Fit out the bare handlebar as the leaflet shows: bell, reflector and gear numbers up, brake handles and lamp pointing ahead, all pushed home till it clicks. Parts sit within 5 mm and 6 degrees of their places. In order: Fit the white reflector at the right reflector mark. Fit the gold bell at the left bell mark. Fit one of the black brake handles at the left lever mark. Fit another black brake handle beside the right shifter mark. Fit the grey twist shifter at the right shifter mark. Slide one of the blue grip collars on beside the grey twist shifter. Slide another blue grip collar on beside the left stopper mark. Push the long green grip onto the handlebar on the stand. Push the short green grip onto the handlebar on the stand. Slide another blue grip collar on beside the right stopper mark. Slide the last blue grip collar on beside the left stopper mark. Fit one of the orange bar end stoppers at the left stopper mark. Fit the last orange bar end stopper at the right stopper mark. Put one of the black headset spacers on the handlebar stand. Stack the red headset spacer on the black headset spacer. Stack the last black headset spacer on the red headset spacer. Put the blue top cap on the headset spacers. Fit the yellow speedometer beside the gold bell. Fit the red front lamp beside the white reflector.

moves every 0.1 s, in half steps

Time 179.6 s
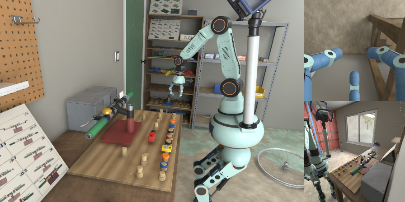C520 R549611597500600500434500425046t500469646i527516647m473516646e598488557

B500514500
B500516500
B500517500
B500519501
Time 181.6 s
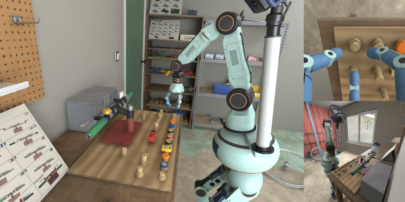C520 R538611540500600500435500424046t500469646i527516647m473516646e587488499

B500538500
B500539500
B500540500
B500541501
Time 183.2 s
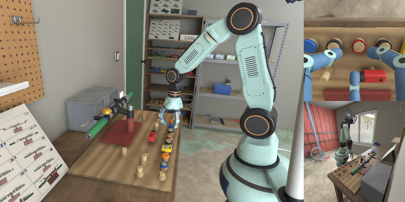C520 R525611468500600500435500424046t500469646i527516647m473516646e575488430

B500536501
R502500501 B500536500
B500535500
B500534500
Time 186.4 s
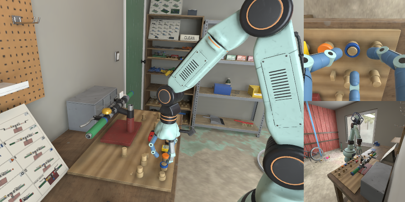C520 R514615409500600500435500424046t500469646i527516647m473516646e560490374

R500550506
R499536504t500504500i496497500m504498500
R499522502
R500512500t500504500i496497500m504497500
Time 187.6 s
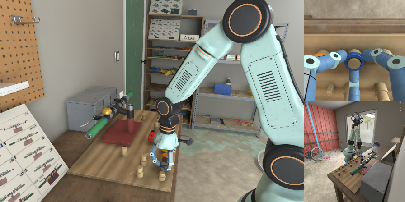C520 R514626410500600500435500424027t500478646i519511646m481511646e554493378

hold
R500492500t500517492i477487487
R498484499i478489487m522486487
R490470499501496493500
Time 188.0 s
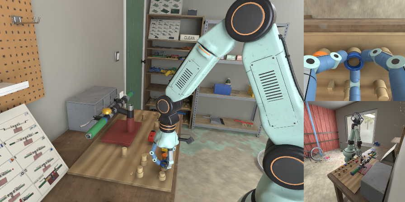C520 R514624410501600500435501424026t500479646i518509645m482511645e555492377

R475458495503490484500
R447450489510482469500
R419446484522474456500
R399448477540474450500
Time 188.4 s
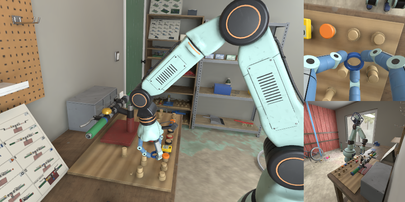C520 R501612408526596514451525417026t500479646i518509645m482511645e549494374

R390456472553476453500i478490488m521485487
R385464468565480464500
R385472468572482477500
R385480468577484490500
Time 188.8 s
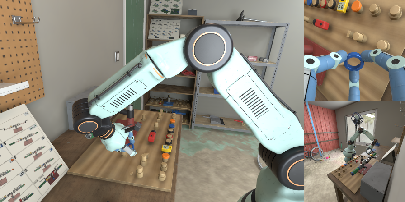C520 R477603403541568561473572436026t500479646i518510645m482510646e526509365

R384486469578486501500
R383488477578486514500
R384490485577486521500
R389490497573486528500
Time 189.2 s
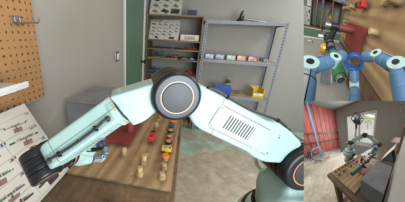C520 R451599400529528592468593482026t500479646i518510645m482510646e508533353

R397488507566486533500
R421490512550488527500
R450494512533492517500
R475496508518494510500
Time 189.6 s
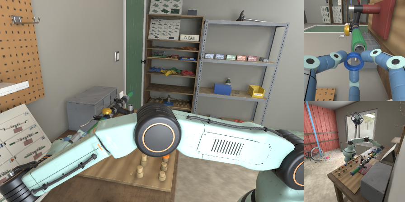C520 R436596403521501598452587509026t500479646i518510645m482510646e500555350

R492500503
hold
hold
hold
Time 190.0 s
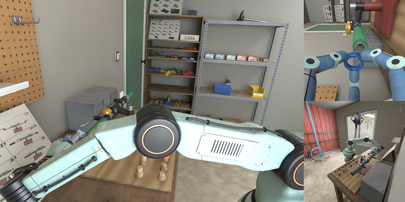C520 R435596403520500598451587510026t500479646i518510645m482510646e500556350

R505504504
R508508509
R511510515503502500500t500518491m521485487
R514514517
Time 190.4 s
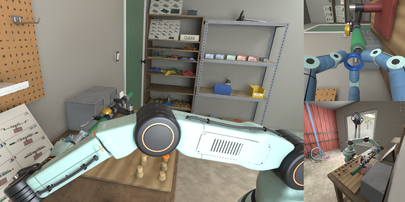C520 R437597405520499598451587511026t500479646i518510645m481510646e500555351

R514514515
R509508511500502500500
hold
hold
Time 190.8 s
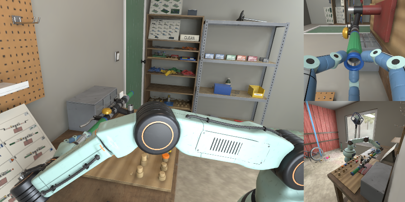C520 R439599407521498598451587512026t500479646i518510645m481510646e500555353

R500500500
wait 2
R502500501
R502500504
R502500507
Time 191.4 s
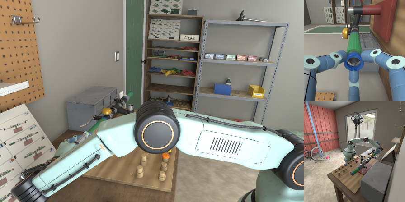C520 R439599407521499598451587512026t500479646i518510645m481510646e500554353

R501500508
R502500510
R502500510t500514493i484491492m516489491
R502500510t500505498i494497498m506496498
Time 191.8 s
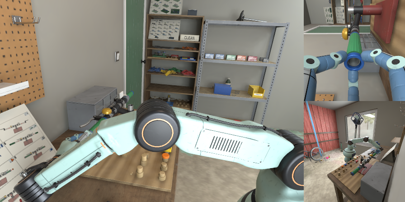C520 R439599410521498598451587512026t500479645i518510646m480509646e500554354

R502500510t500499500i501500500m500502500
R501500508t500497500i503501500m498503500
R500500506t500495500i504502500m497503500
Rt500492500i507505500m494505500
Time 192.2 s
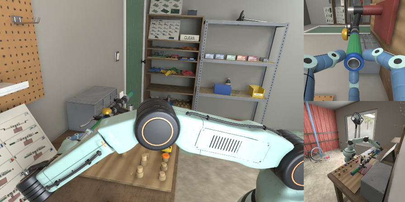C520 R440599411521498598452587512034t500474646i521512646m478512646e500553355

hold
Rt500496501
hold
hold
R498500496
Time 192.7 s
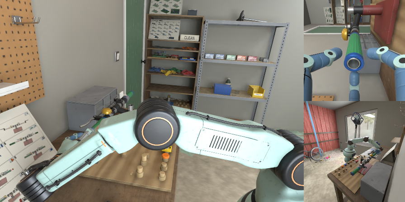C520 R440599411521499598451587512046t500469647i527516646m473516646e500553355

R499500489
R502502473497500497500
R509502458491504492500
R533504455476508485500
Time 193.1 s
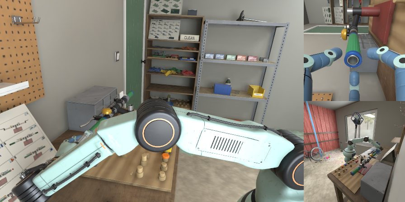C520 R440600407521500598453588510046t500469647i527516646m473516646e500553352

R558508466461514477500
R584508485448518471500
R597508504438518471500
R604508520431518476500
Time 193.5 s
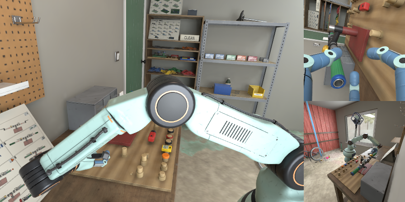C520 R457602401535529589471594481046t500469647i527516646m473516646e507535353

R603508533428520483500
R600508540427518490500
R596510545430516498500
R596510548431516510500
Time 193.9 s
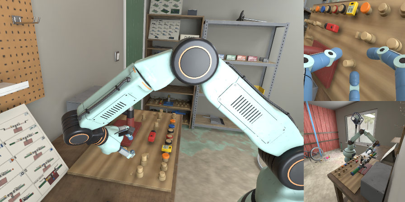C520 R477605407547561563475578443046t500469647i527516646m473516646e521514366

R596512551433516519500
R596514551439518532500
R599518550445520543500
R600524549459520551500
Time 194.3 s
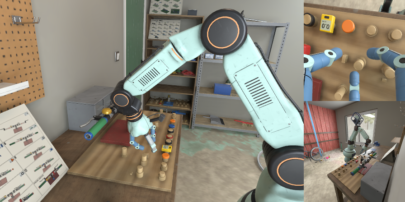C520 R501610418534593516452532418046t500469647i527516646m473516646e542499378

R594526544472522555500
R573522531485520545500
R544514519495514530500
R521508510498508514500
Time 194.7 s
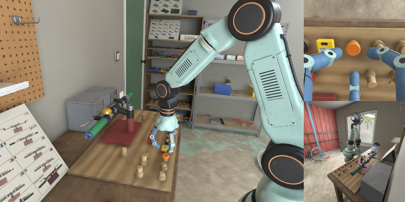C520 R516615424502600500435501424046t500469647i527516646m473516646e558491379

hold
hold
hold
R498514499
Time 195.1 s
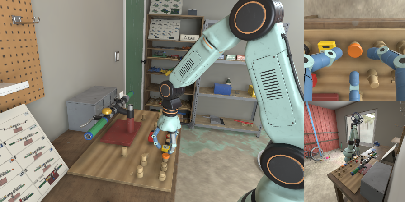C520 R517615425500600500434500425046t500469647i527516646m473516646e559491379

R498532499
R498542499
R500542500t500505500i497498501m503498501
R500530500
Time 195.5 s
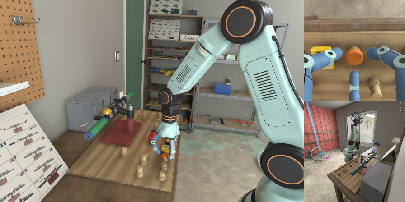C520 R517623424501600500434500425045t500470647i526516646m473515646e554494383

R500516500t500505500i497498500m504498500
Rt500505500i495497500m505497500
Rt500505500i495497500m505497500
Rt500505500m505497500
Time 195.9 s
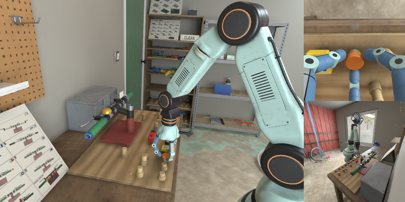C520 R517625424500600500434500425033t500477647i522513647m478512647e553495384

Rt500505500i495497500m505497500
Rt500501500i495497500m501499500
Rt500502499i498498499m503498499
Rt500509496i489493494m512493494
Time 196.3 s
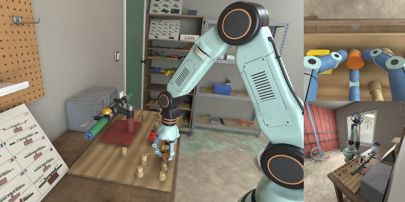C520 R517625424500600500434500425028t500479647i519511647m480511647e553495384

Rt500516492i482490489m520489489
Ri482490490m520489489
Rt500515493
R500494500m519489490
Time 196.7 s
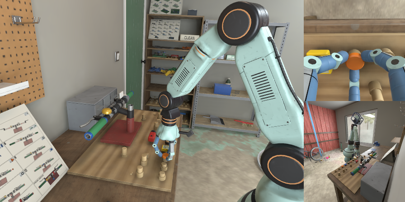C520 R517625424500600500434500425025t500480646i518510646m481511647e553495384

R500488500t500514494
R496476499501498498500
R488466495501496493500
R468456486501488480500
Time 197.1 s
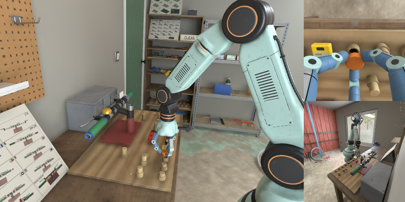C520 R515619424505600500436503423025t500480646i518510646m481511647e555493382

R444454476509482465500
R421454464520478452500t500516493i480489489m521488488
R403456454533476446500t500518491i478488487m524487486
R395464447547478451500t500520490i475486485m526485484
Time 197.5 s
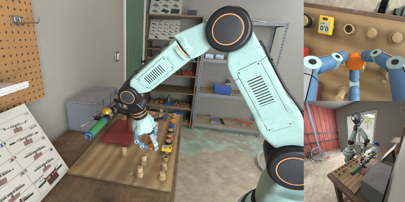C520 R501610418533593517454532417025t500481646i518511646m481511646e542499377

R395474444559482461500
R396482443566484475500
R395488444570484486500
R395492447574484497500
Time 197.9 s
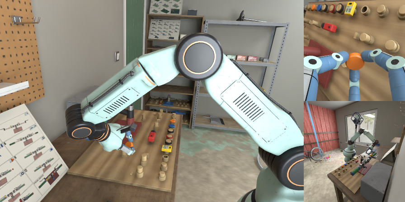C520 R475603406546561565475579444025t500481646i518510646m481511646e521514365

R393494450576484507500
R392496457572484517500
R391498467569482524500
R394496483566482530500
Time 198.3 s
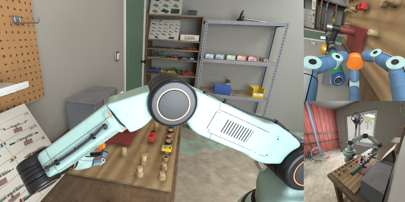C520 R454601399533528590469593482025t500481646i518510646m481511646e506536352

R402494495559482532500
R426496503543486526500
R454496505530490518500
R479498506516492509500
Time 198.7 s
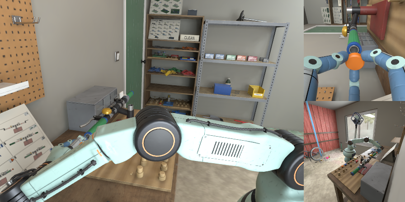C520 R437599399522502598452587509025t500481646i518510646m481511646e500556349

hold
hold
hold
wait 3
R500500503
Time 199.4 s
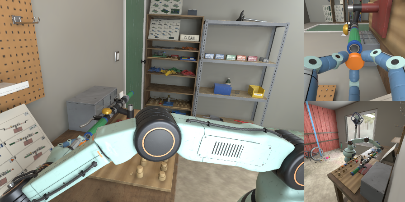C520 R437599400519500598451586510025t500481646i518510646m481511646e500556349

R500500506
R502500507
R503500508
R505500510
